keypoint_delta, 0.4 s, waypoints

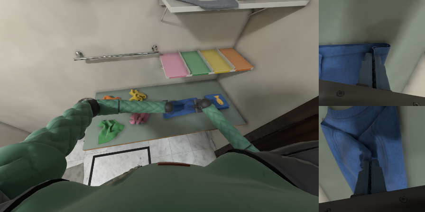R 312 806 556, -8 87 49, 14 50 -86, 2. L 41 816 573, -10 79 61, -13 -61 78, 2. Base. Head -9 54. Camera 1603, 0 82 58, 100 0 0

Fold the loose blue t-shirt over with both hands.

R501501491500503497499498505 L500500500500503496499498504 B500500500 E500499
